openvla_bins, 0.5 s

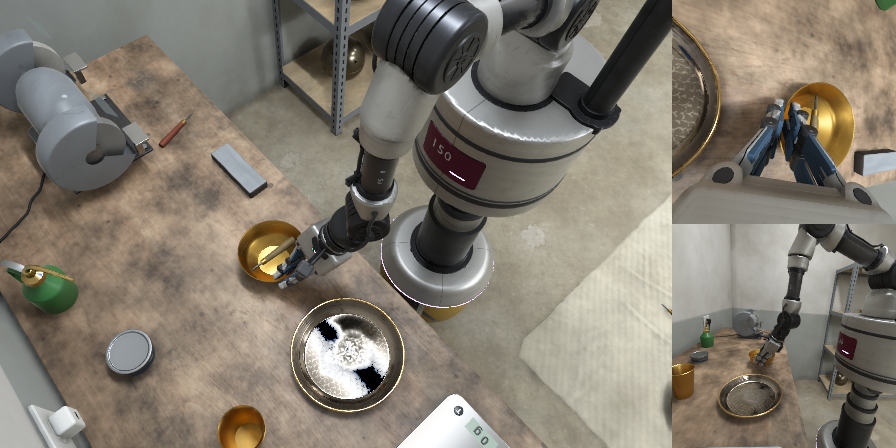R -93 100 997, -56 45 69, -54 -84 11, 9. Camera 974, 3 -49 -87

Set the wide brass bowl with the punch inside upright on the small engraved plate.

138 122 93 128 128 128 0
